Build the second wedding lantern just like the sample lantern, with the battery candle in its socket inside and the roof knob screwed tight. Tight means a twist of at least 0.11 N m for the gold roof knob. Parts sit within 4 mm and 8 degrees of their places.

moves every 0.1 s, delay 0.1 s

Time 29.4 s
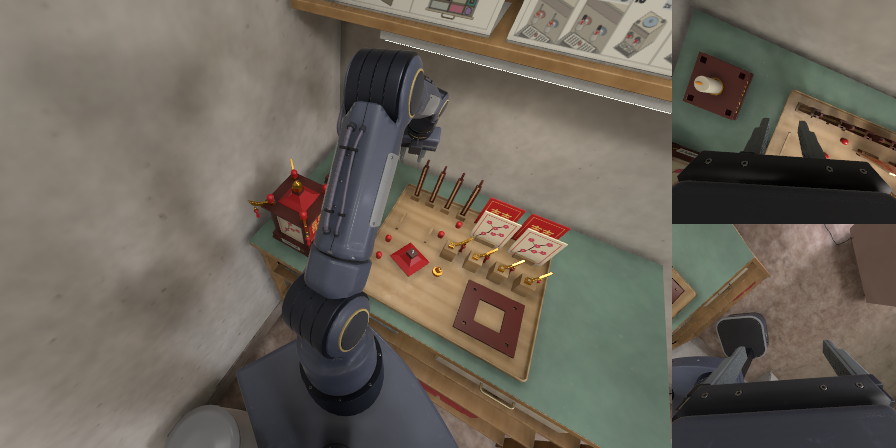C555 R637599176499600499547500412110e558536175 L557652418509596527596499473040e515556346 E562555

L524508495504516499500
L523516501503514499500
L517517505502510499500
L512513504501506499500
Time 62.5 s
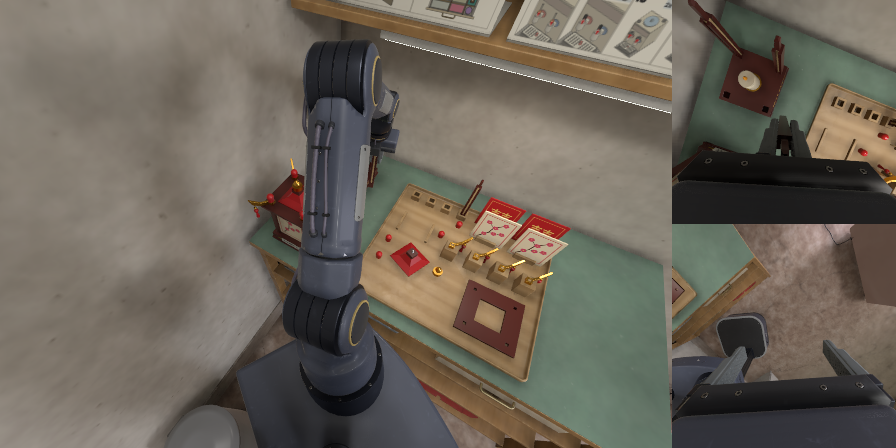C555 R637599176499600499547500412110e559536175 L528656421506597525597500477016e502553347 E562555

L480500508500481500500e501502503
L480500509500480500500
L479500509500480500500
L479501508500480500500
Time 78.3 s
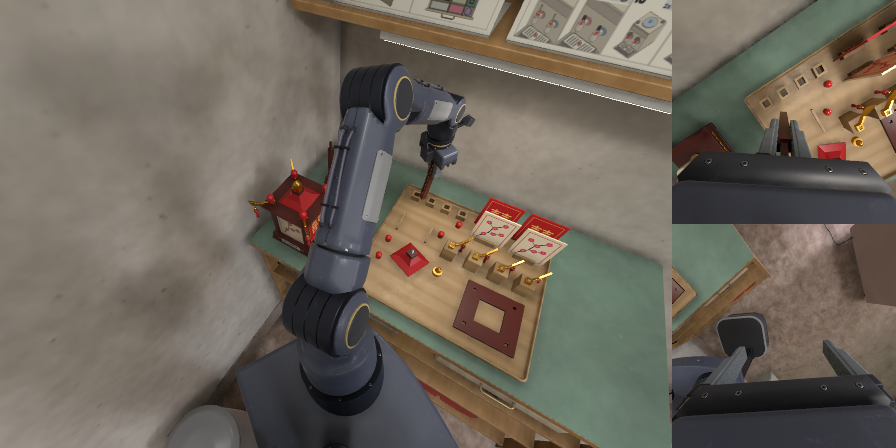C555 R637600176499600500547500412110e558536175 L571658409517598506533500406015e513564354 E562555

L462499508500520500500
L461499509500521500500
L461499510500520500500
L459499511500520500500
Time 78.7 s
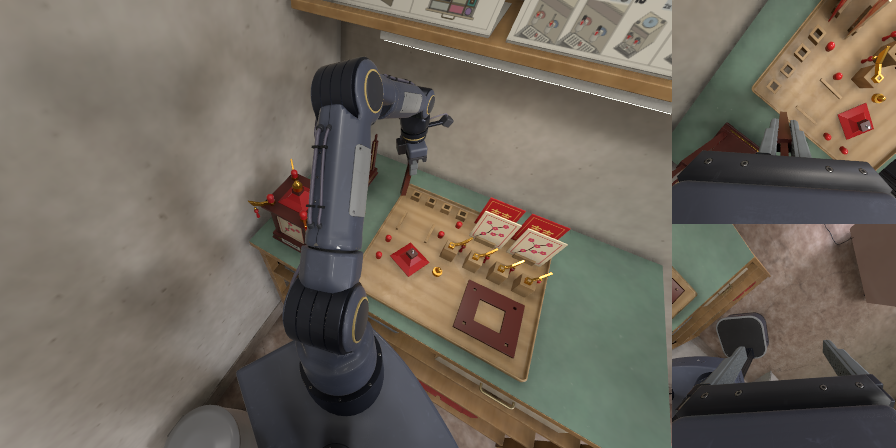C555 R637600176499600500547500412110e559536175 L553658413518598500501500400015e500564357 E562555

L458499512500521500500
L457499514500521500500
L455501516500520501500
L454504517500520500500
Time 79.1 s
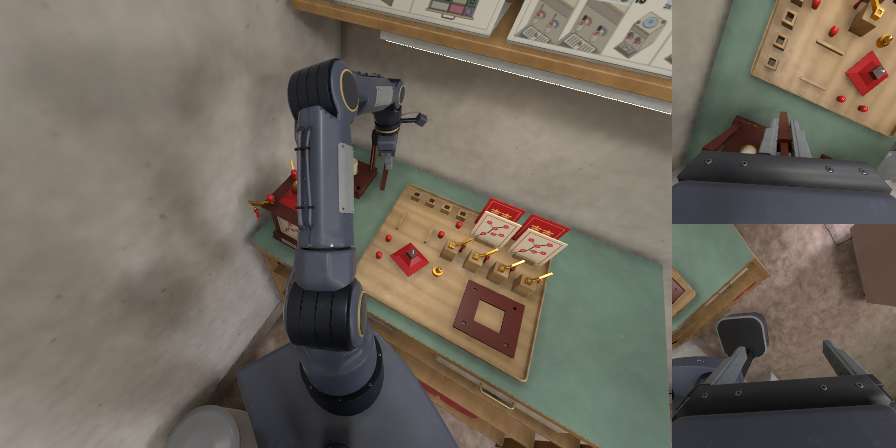C555 R637600176499600500547500412110e559536175 L538658417517598495475500403015e494566358 E562555

L461507516500517500500
L470509512500514500500
L481511507501509500500
L488511504501505500500
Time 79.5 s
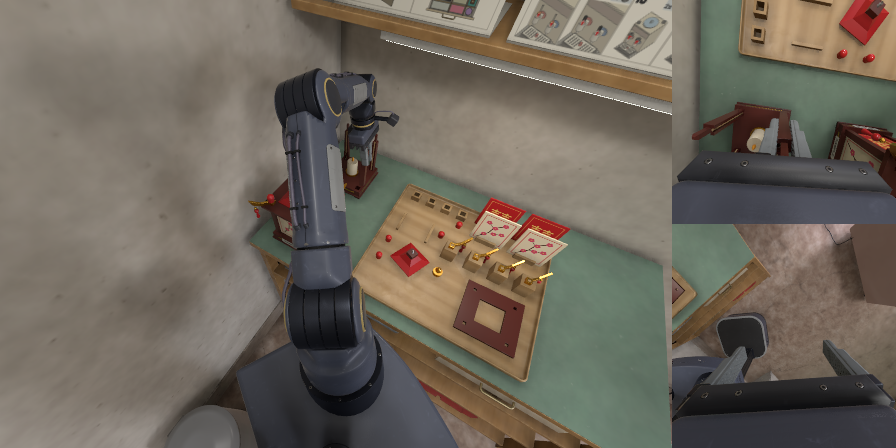C555 R637599176499600500547500412110e559536175 L523661424515598491452499412015e488572361 E562555

L496506501
hold
hold
hold
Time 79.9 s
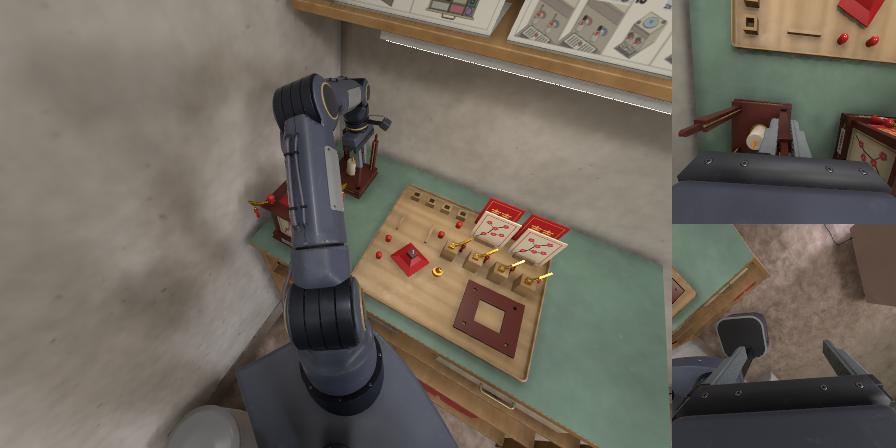C555 R637599176499600499547500412110e559536175 L520664425515599491448500415015e487574363 E562555

L499499499
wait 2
L500500498500501500500
L501501497
L501502497
L500502498
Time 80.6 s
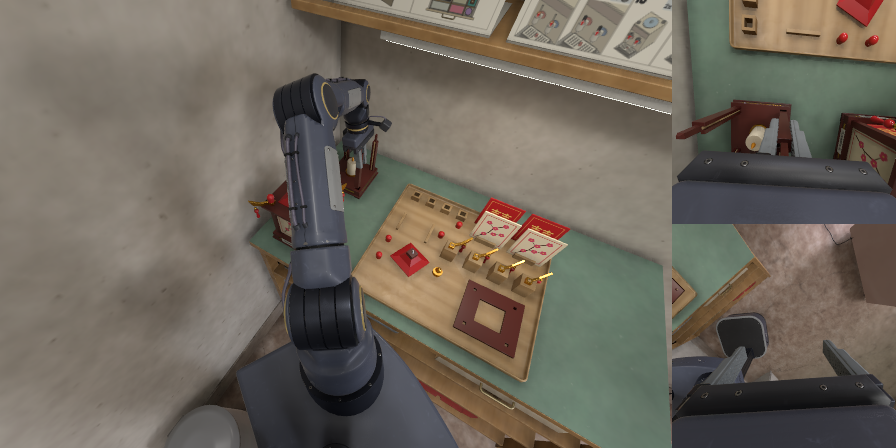C555 R637599176499600499547500412110e559536175 L520665424515598491447500415015e487574363 E562555

L499502499
L499502499
L499502499
hold
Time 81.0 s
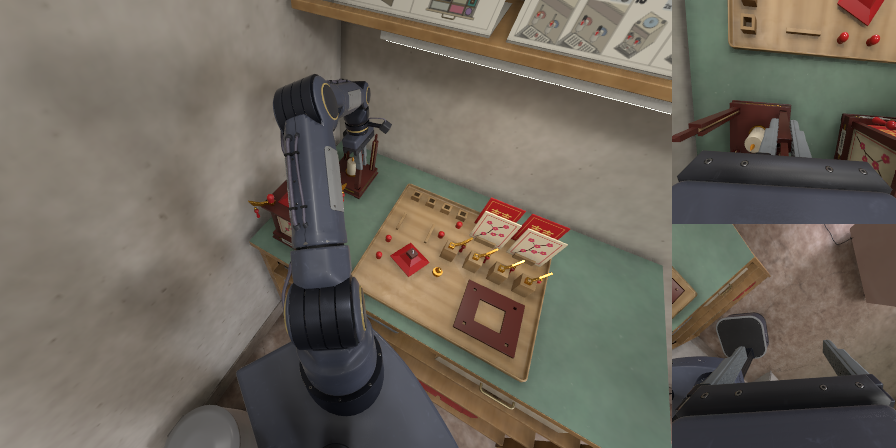C555 R637599176499600499547500412110e559536175 L520666424515598491447500415015e487575363 E562555

L499501499
L499502499
hold
hold
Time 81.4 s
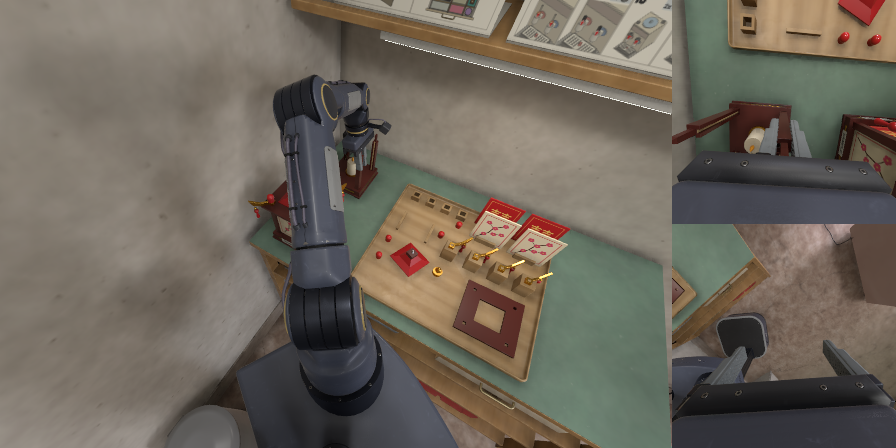C555 R637600176499600499547500412110e559536175 L520667424515598491447500415015e486575363 E562555

L499499499
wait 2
L499501499
L499503500
L499504500
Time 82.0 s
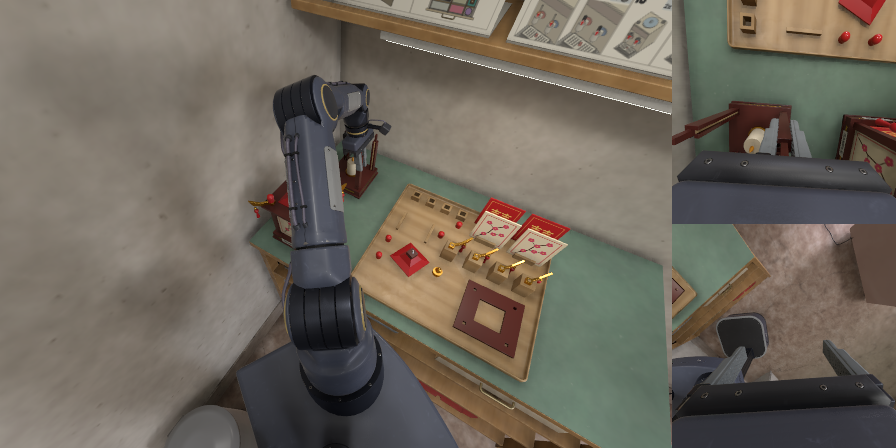C555 R637600176499600499547500412110e559536175 L520668424515598491447500415015e486576363 E562555

L499504500
L499505499
L499506499
L499505499
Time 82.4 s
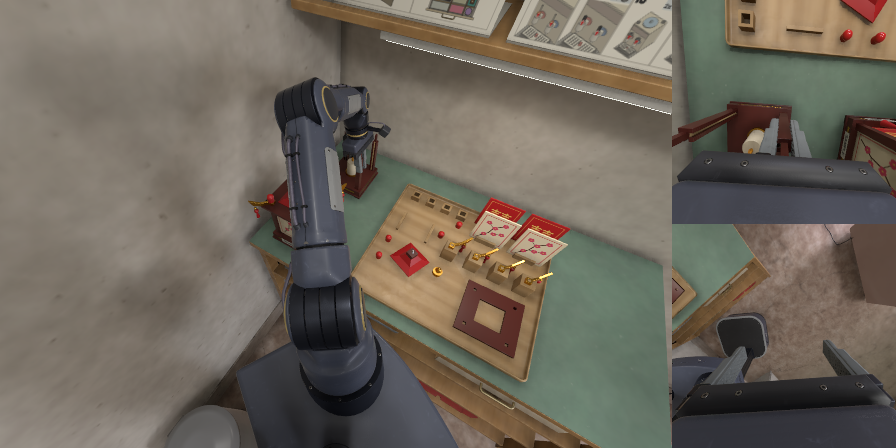C555 R637599176499600499547500412110e559536175 L520669424515598490447500415015e487577364 E562555

L499505499
L499504499
L499504499
hold
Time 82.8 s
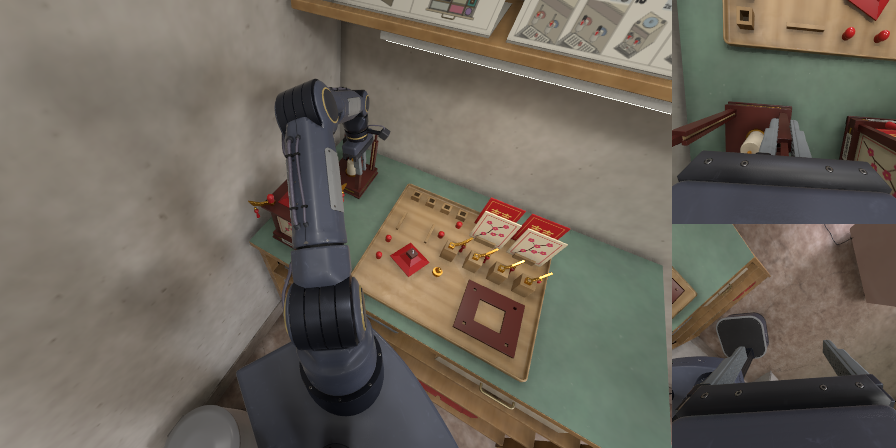C554 R637600176499600500547500412110e559536175 L520671425515598491447500415015e487578365 E562555

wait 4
L499502499
L499500499500500500517
hold
hold
hold
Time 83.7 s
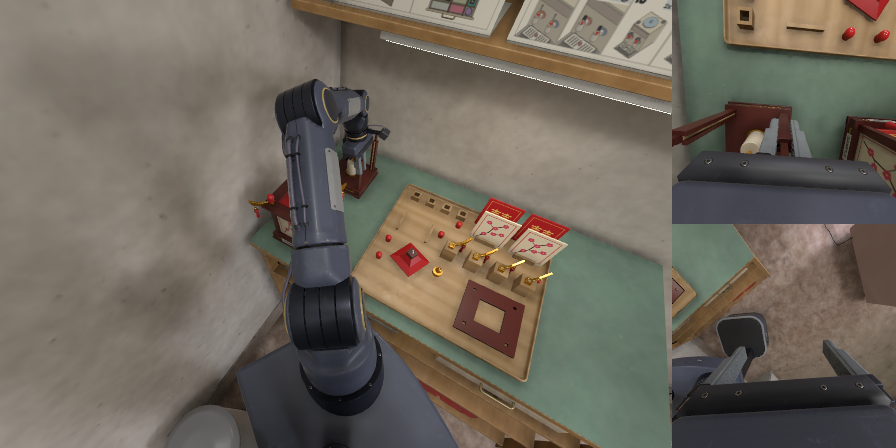C555 R637600176499600499547500412110e559536175 L520671424515598491447500415015e487577364 E562555

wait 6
L500499499
hold
hold
L497476501
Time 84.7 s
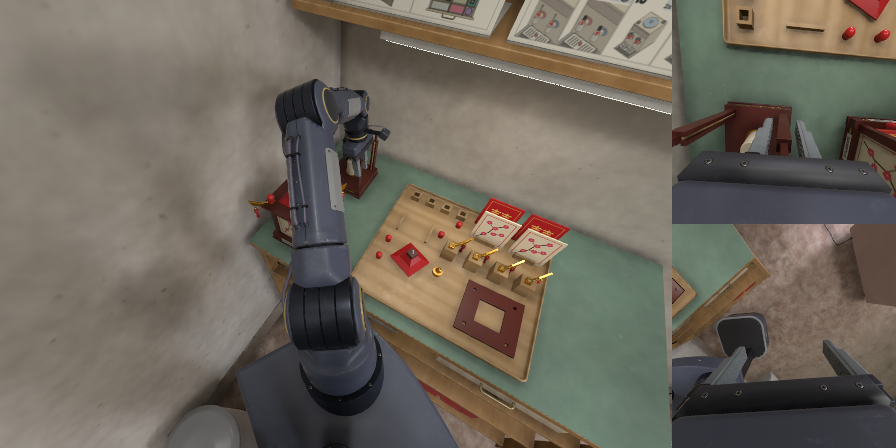C555 R637599176499600499547500412110e559536175 L520672424515598491447500415032e487577364 E562555

L493454504
L493448504499496498500
L494457502498491496500e491489492
L496467502497487494500
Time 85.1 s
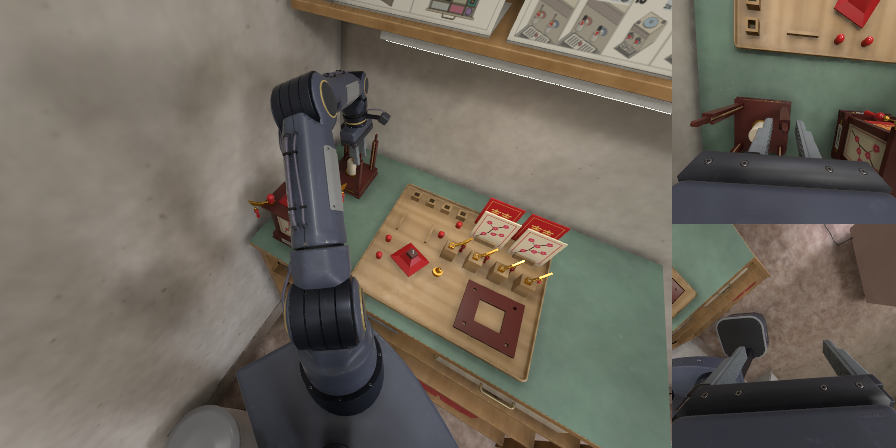C555 R637600176499600499547500412110e559536175 L518657426516598491449500414032e486572361 E562555

L497472502496486493500
L499484500497490495500
L500494499
hold
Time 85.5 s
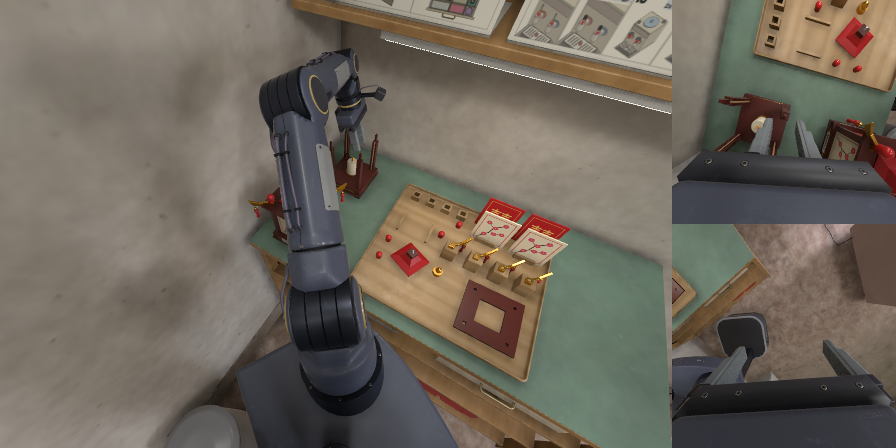C555 R637599176499600499547500412110e559536175 L517646427525596490464500407032e483570359 E562555

hold
hold
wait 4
L499499499 B500500496
B499501485
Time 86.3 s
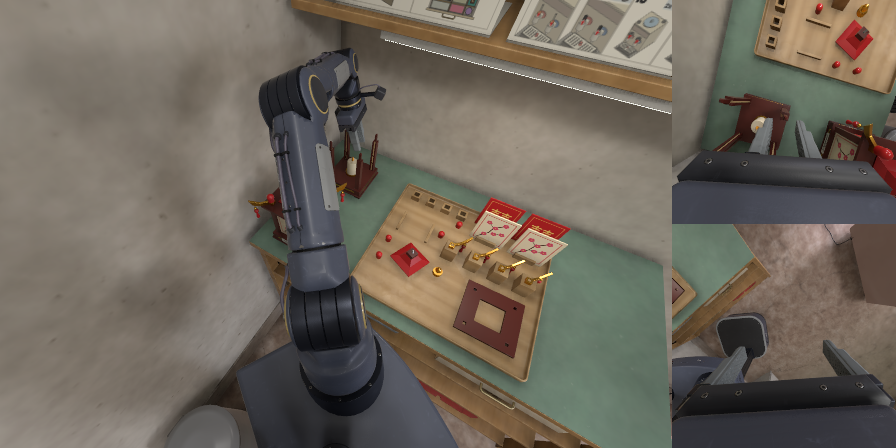C555 R637599176499600499547500412110e559536175 L517646427525596490465499406032e483570359 E562555

L499499499 B499502469
B498502453
B497502441
L500499498 B497503432
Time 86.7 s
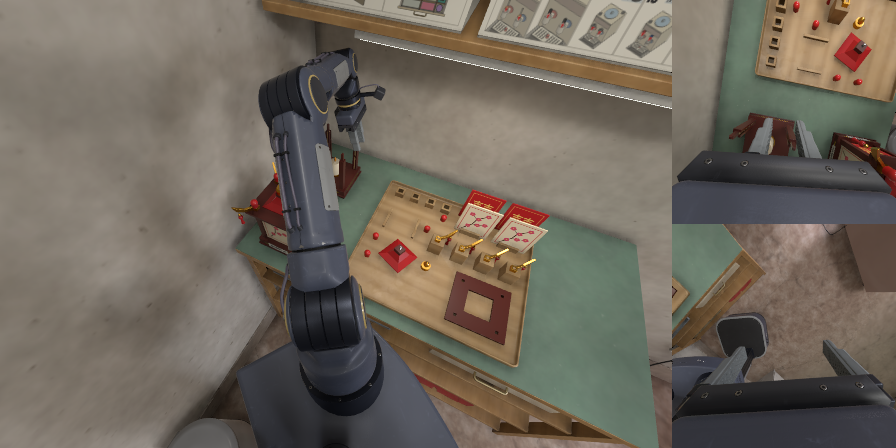C555 R637599176499600499547500412110e560536176 L517647427526596490465499406032e480570358 E562555

B497504426
B497503427
B497503432
B497503438
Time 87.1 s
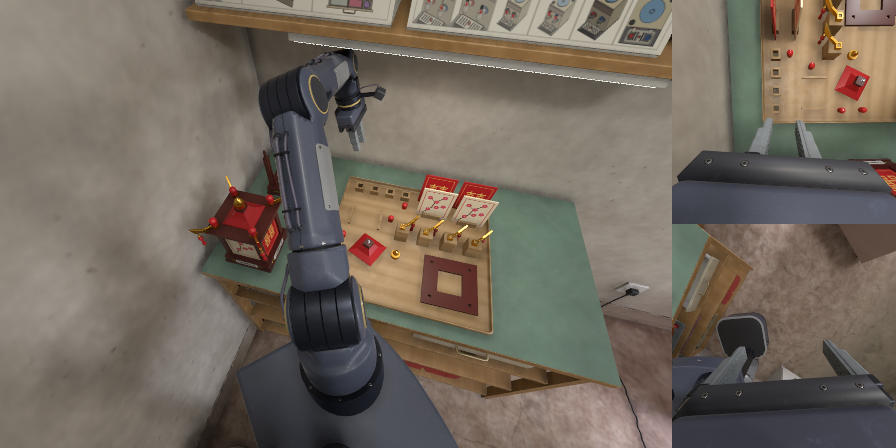C555 R637599176499600499547500412110e561536176 L517647426525596490465499406032e480570358 E562555

B498502451
B499501467
B499501483
hold
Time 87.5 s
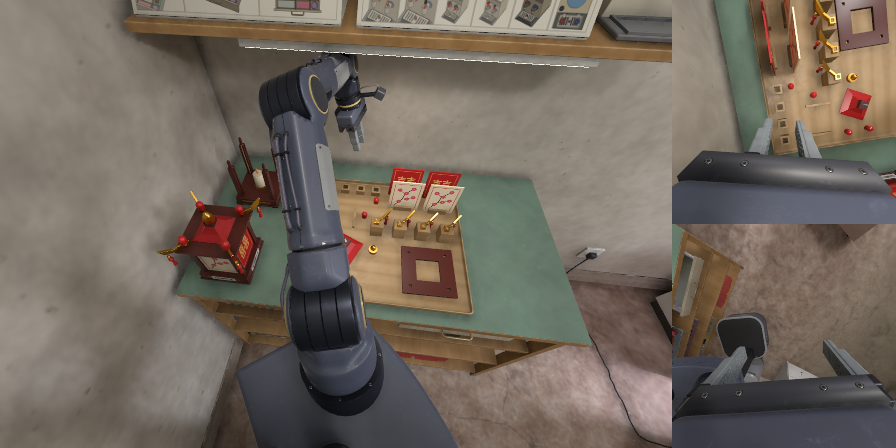C555 R637599176499600500547500412110e559536175 L517647427525596490465499406032e482570359 E562555

hold
hold
hold
L509503494499498496492
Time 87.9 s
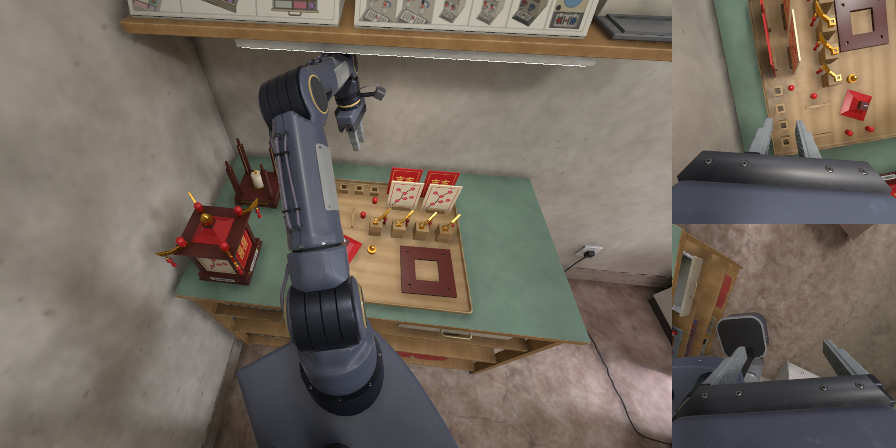C555 R637599176499600499547500412110e559536175 L517647427525596490465499406032e482570359 E562555

L520508489498496493500
L530513484497494489500
L537515481497493486500
L540517479496493485500
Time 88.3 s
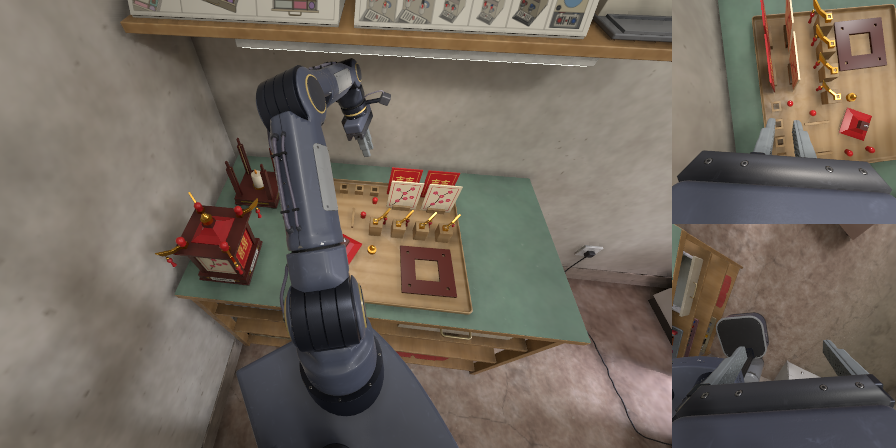C555 R637599176499600499547500412110e559536175 L526651422537592489471500404024e482569359 E562555

L541517479496493485500
L539516480496493485500
L538516480496492485500
L534513483497493487500
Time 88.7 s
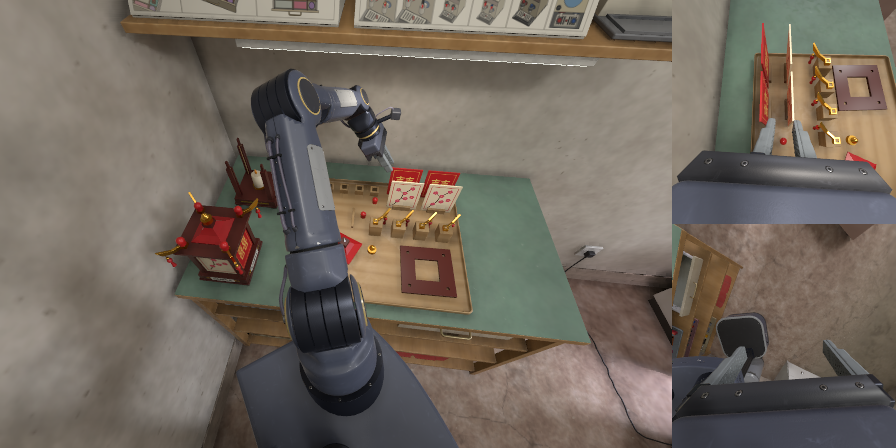C555 R637599176499600499547500412110e559536175 L545659413558580489482499402024e478572360 E562555

L530511485498494489500
L521507489498496492500
L512504493499498494500
L505501496500499497500
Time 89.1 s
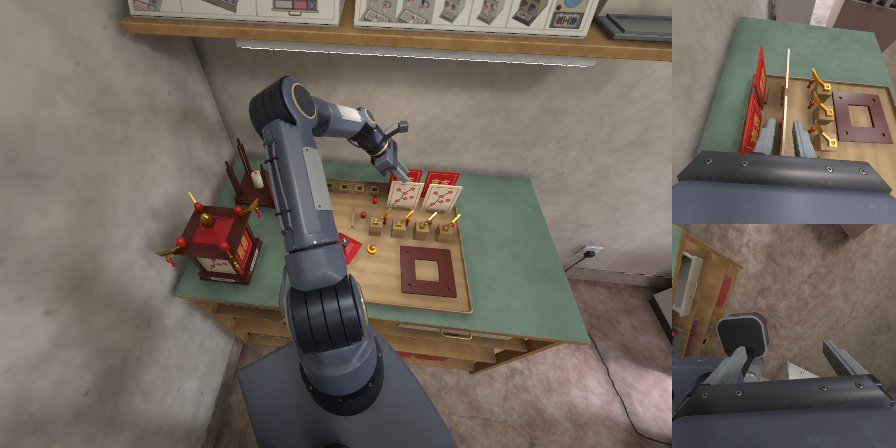C555 R637599176499600499547500412110e559536175 L554662409568573491488498401024e477575361 E562555

hold
L500499499
hold
hold
hold
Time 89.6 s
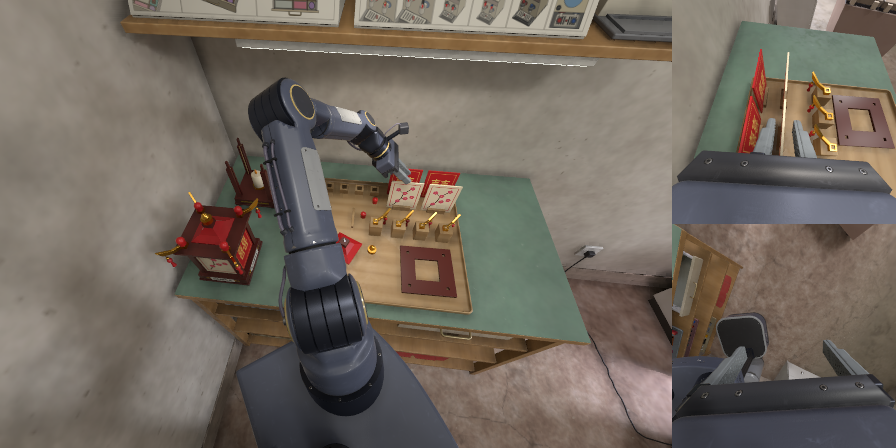C555 R637599176499600499547500412110e559536175 L555663409569572491489499401024e476576362 E562555

hold
hold
L500499499
hold
L500499499
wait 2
L506505499
L512510498
L516514497
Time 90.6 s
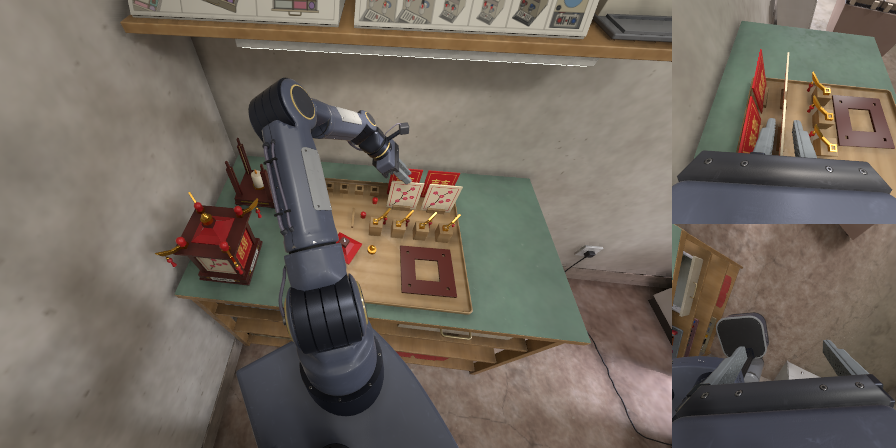C555 R637599176499600499547500412110e559536175 L556664409569572491489499401024e477577362 E562555

L514513497500500500500
L514513497
L514512498
L509507498
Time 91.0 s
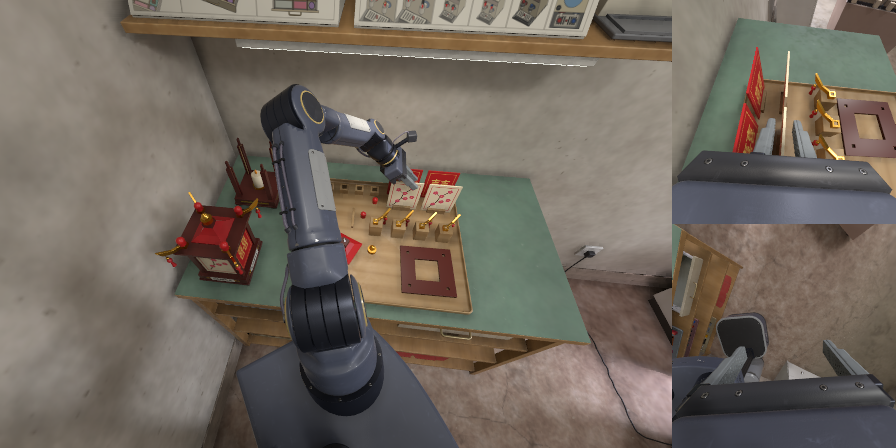C555 R637599176499600499547500412110e559536175 L563670408569572491488498401024e481582366 E562555

hold
L499499499
L499499499500500500476
hold
hold
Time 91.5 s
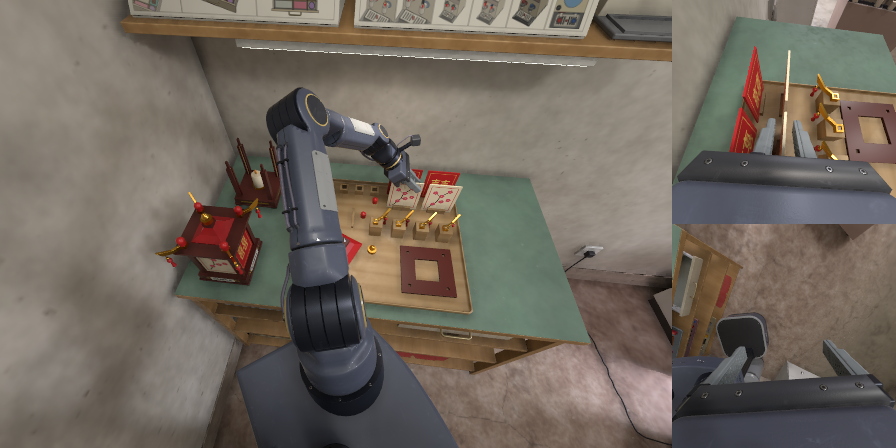C555 R637599176499600499547500412110e559536175 L565672408569572491488498401024e482583366 E562555

hold
hold
hold
hold
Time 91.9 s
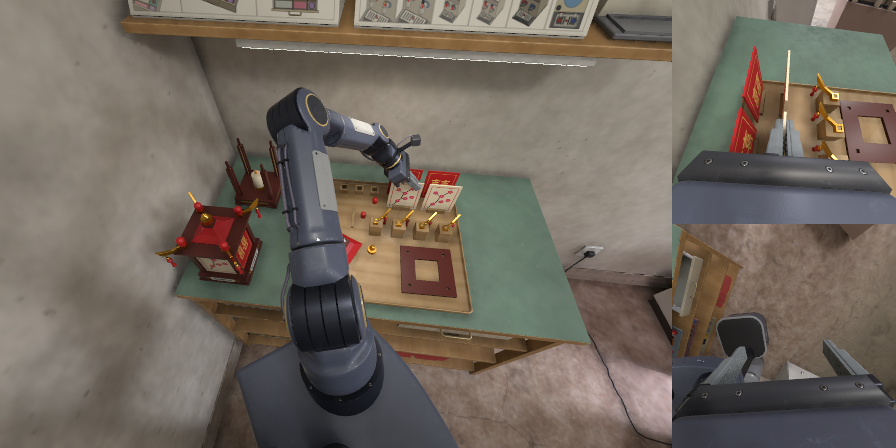C555 R637599176499600499547500412110e559536175 L565672407569572491488498401003e482583366 E562555

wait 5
L500486499
L499474499
L496469500500499500500
L492470500501497500500
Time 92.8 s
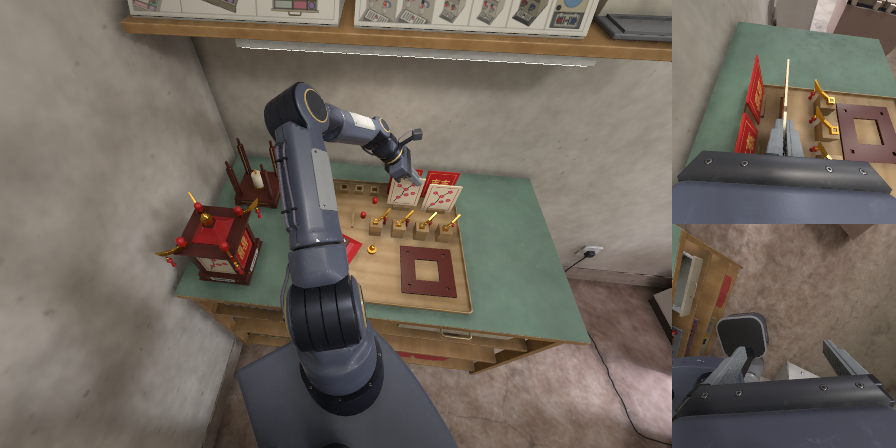C555 R637599176499600499547500412110e559536175 L564664408569572491489498401003e482577363 E562555

L486472502501496500500
L482475502501497500500
L487484501
hold
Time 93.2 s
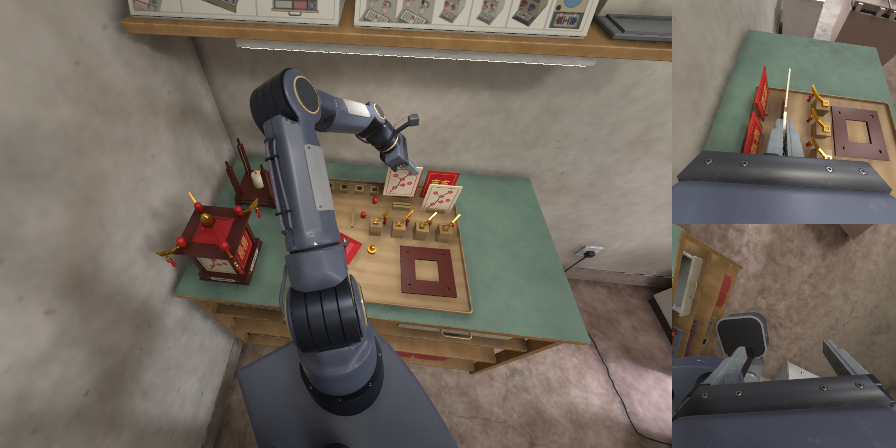C555 R637599176499600499547500412110e559536175 L559655409569572495493500400003e479571359 E562555

L500499500500500500500
hold
L499499499
R499502499
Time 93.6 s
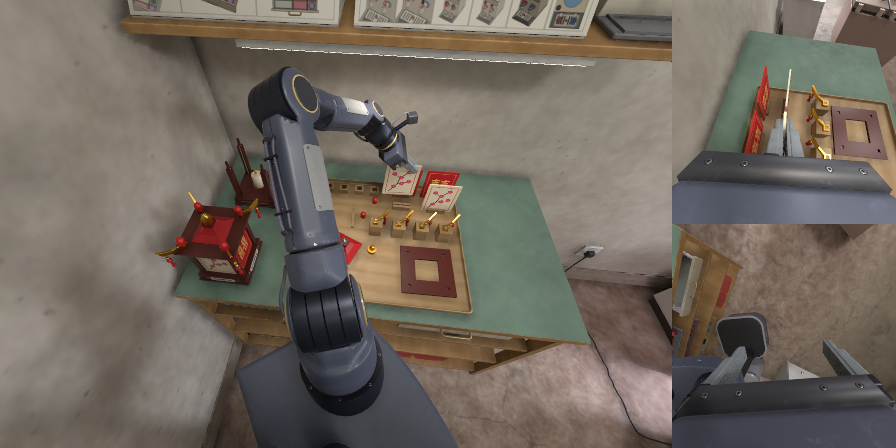C555 R637599176499600499547500412110e559536175 L559654409569572495493499400003e478570358 E562555

R499506499e500506500 L499498499e500502497
R499510499e500512500 Le500505495
R499514498e500516500 Le500507494
R499516498e500517500 Le501508493
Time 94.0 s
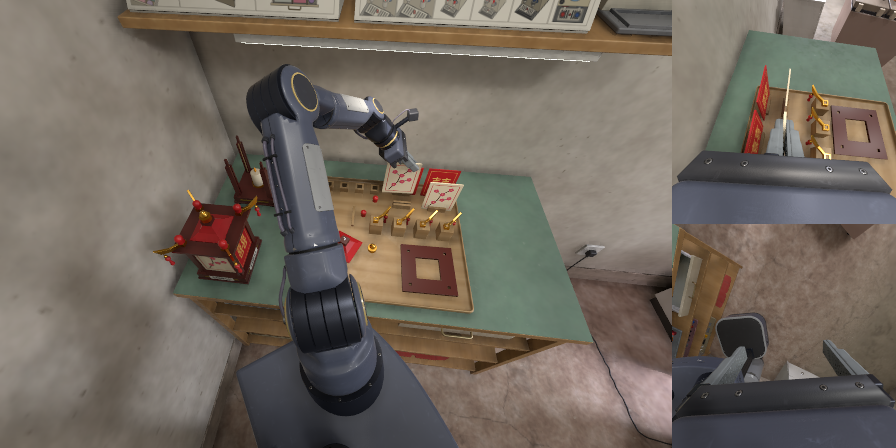C555 R637599176499600499547500412110e559536175 L559651409569572495493499400003e478568358 E562555

R499519499e500520500 Le501509492
R499520500e500521500 Le501510492
R499519499e500520500 Le501510492
R499517499e500518500 Le501509493
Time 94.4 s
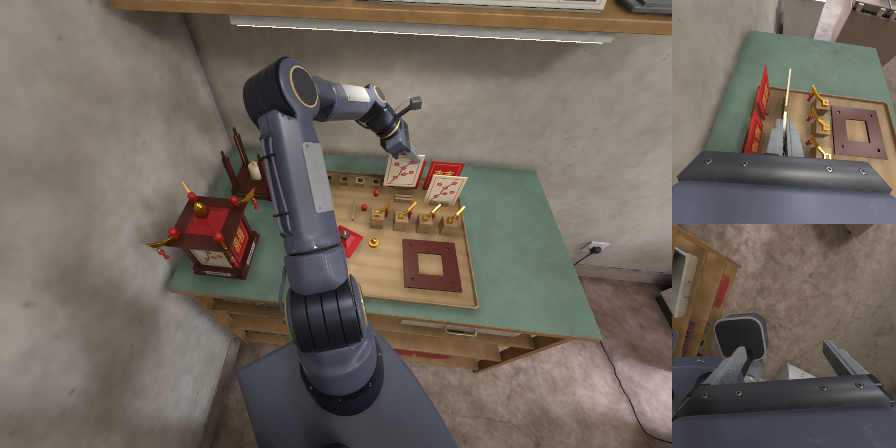C555 R637599176499600499547500412110e559536175 L559642409569572495493499400003e479564354 E562555

R500515499e500516500 Le500509495
R500512499e501512500 L499500499e500507496
R499507499e500508500 Le500505498
R499503499
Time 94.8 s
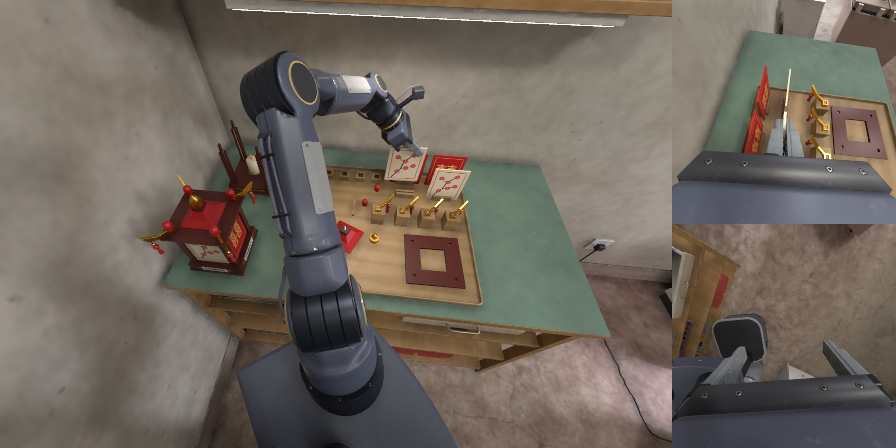C555 R637599176499600499547500412110e559536175 L559638409569572495493499400003e479561352 E562555

hold
hold
hold
L491498502500495500500
L482496505500490500500
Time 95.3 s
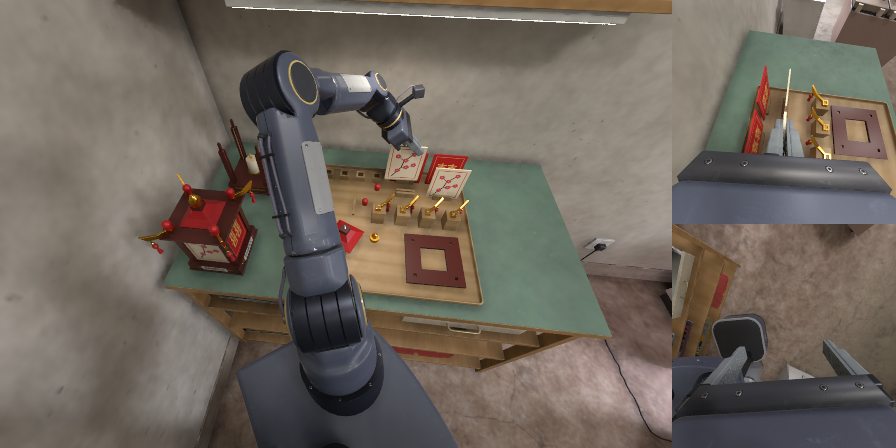C555 R637599176499600499547500412110e559536175 L559637409569572495494499400003e478561351 E562555

L473494508500485500500
L469494510500482500500
L467493511500480500500
L467493511500480500500
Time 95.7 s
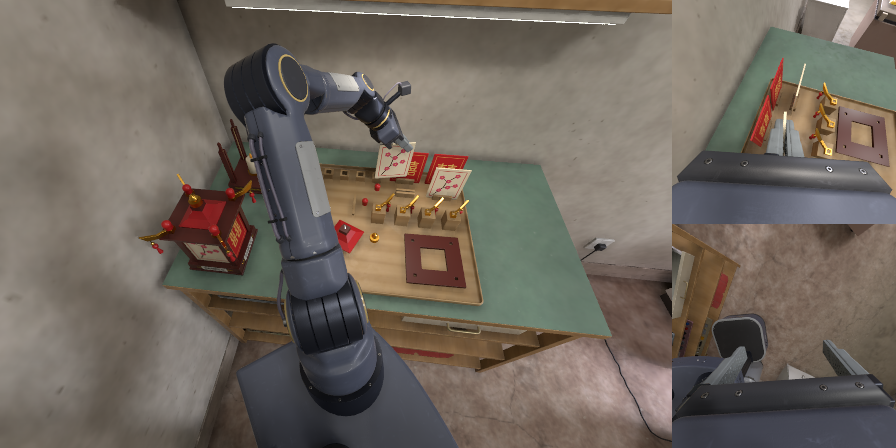C555 R637599176499600499547500412110e559536175 L549635412569572508513499401003e476556346 E562555

L467494511500480500500
L468495511500480501500
L470495510500480501500
L471495510501479500500
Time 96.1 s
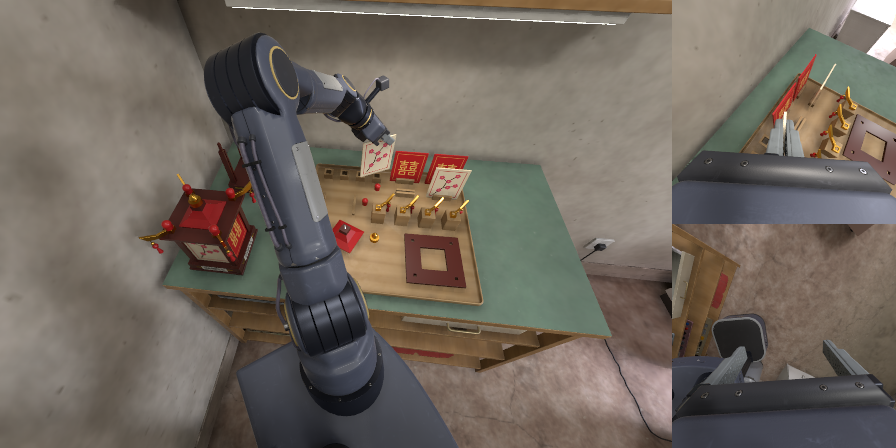C555 R637599176499600499547500412110e559536175 L535633417562572529543499410003e474549336 E562555

L471495510501479500500
L472495510500480500500
L473496510500480500500
L475497509500480500500
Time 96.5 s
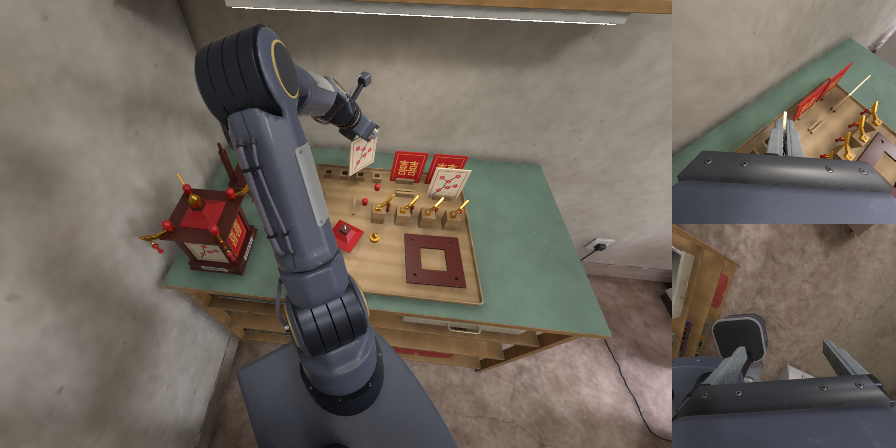C555 R637599176499600499547500412110e559536175 L524631421553572545565500424003e475545332 E562555

L475497509500480500500
L475496509500480500500
L475497509500480500500
L475497508500480500500
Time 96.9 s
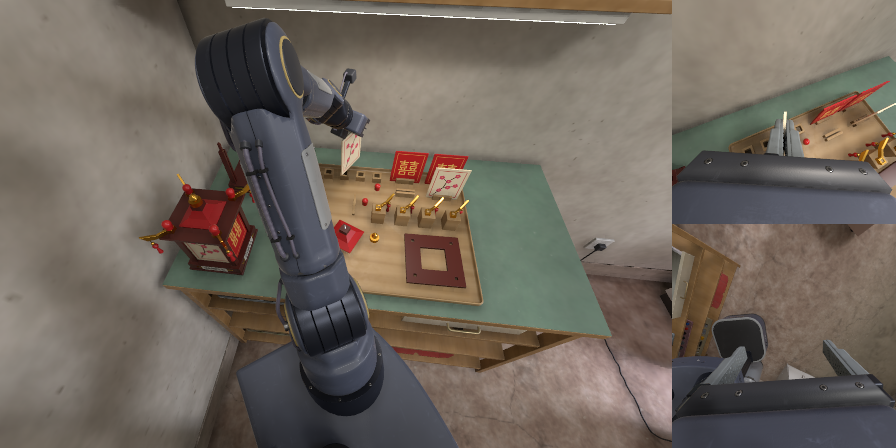C555 R637599176499600499547500412110e559536175 L514630425538572558584499445003e478543329 E562555

L475497508500480501500
L475497507500480501500
L475496507500479500500
L475497505500479499500
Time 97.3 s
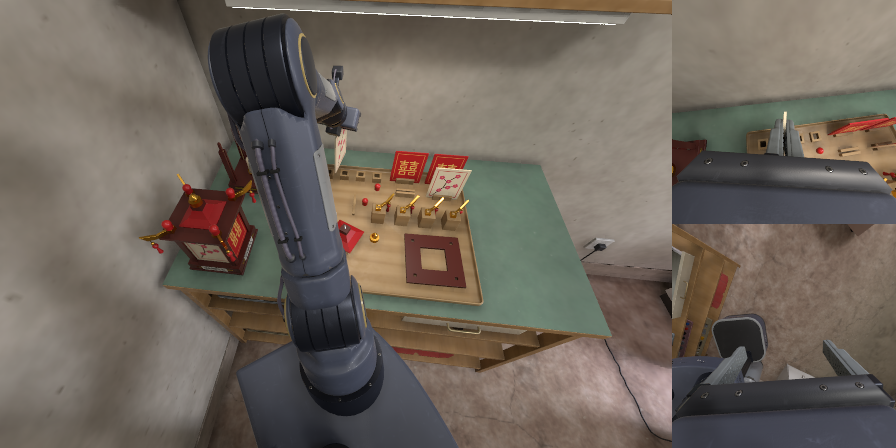C555 R637599176499600499547500412110e559536175 L504629429520572566596500471003e482541327 E562555

L475497504500480500500
L474497504500479500500
L474496504500479500500
L475497503500479500500
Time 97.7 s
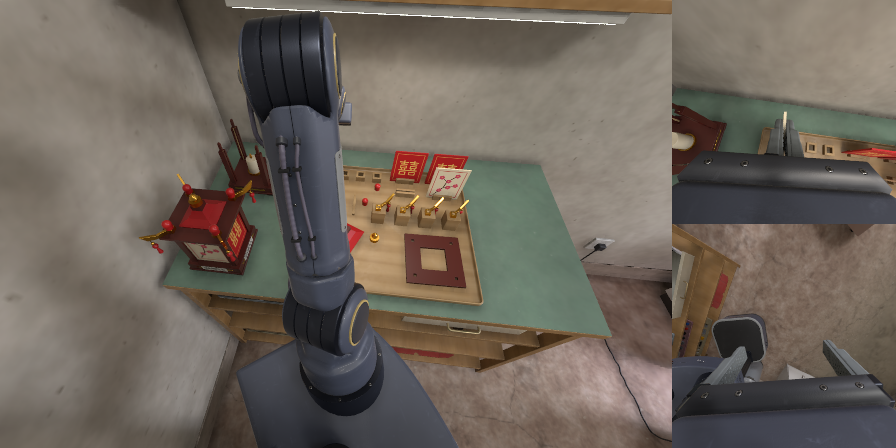C555 R637599176499600499547500412110e559536175 L494629431501572569600500499003e490540327 E562555

L476497502500479500500
L477497502501479500500
L477496502501479500500
L477496501500479500500
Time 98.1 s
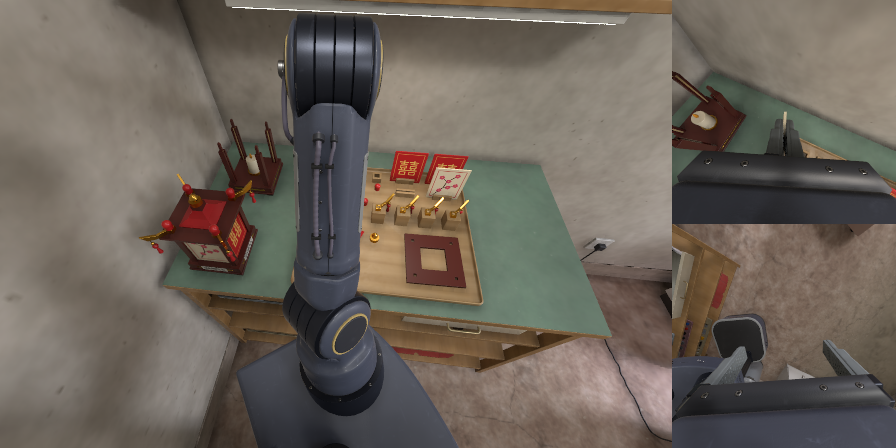C555 R637599176499600499547500412110e559536175 L484627432478572566595500532003e503541329 E562555

L477496501500480500500
L477497501500480500500
L476497501500480500500
L475496500500480500500
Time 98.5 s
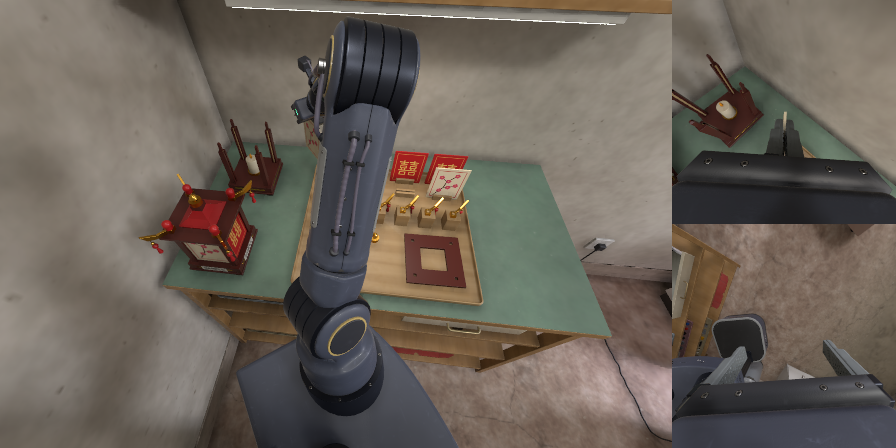C555 R637599176499600500547500412110e559536175 L475626432461572557582500557003e511545333 E562555

L474496500500480500500
L473495500500479500500
L472496501500479500500
L471495501500480500500
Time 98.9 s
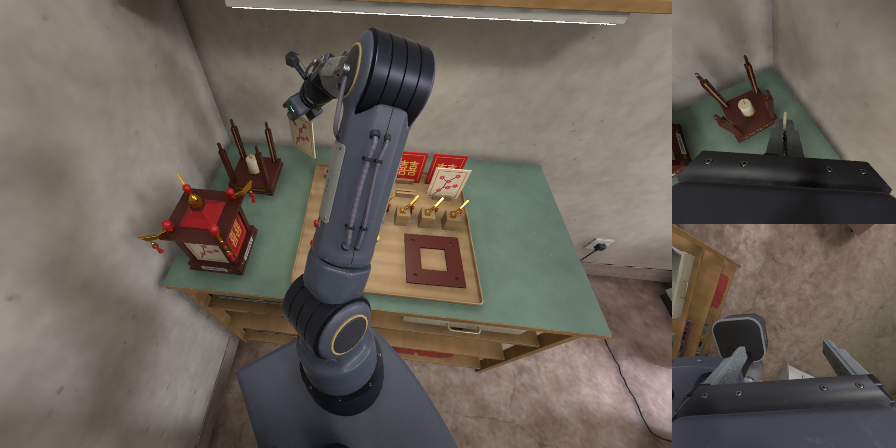C555 R637599176499600500547500412110e559536175 L466625433448572545565500576003e515549338 E562555

L468494501500481500500
L464491503500480501500
L461489505500480501500
L457487506500481500500
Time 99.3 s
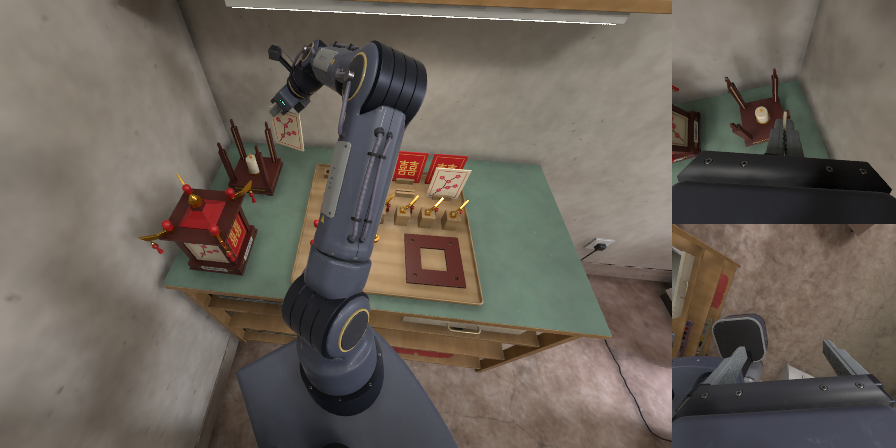C555 R637599176499600500547500412110e559536175 L453622434437572528541500591003e515557347 E562555

L455486507501483500500
L455485508501486500500
L460486508500491500500
L465488507500496500500
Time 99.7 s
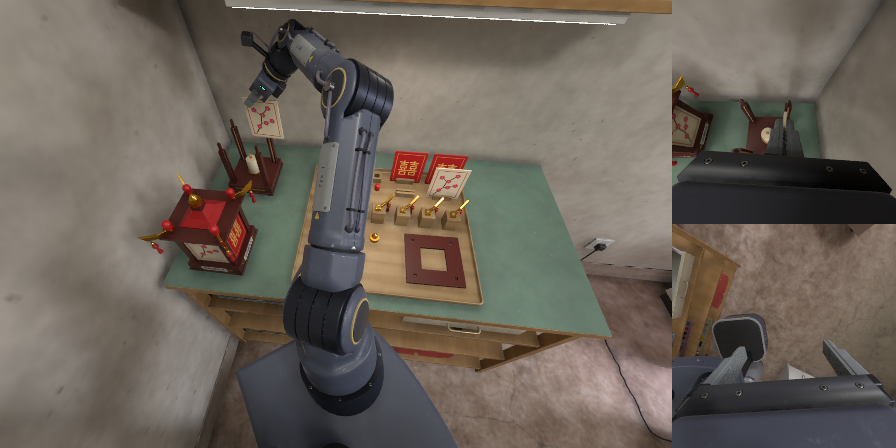C555 R637599176499600500547500412110e559536175 L435617437432572512516500599003e506568358 E562555

L475491505501498500500
L483494503
L492496501
hold
